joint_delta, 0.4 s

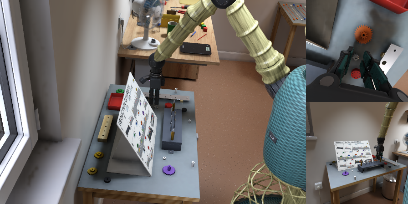R joints 145 10 -27 113 15 -32 -29, 609 -506 56, -1 1 -100, -20 -98 -1, 29. Torso joints 454. Camera 1021 1069 1123, -21 -81 -55, -98 21 7

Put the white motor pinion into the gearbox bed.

R489508505500498514496500
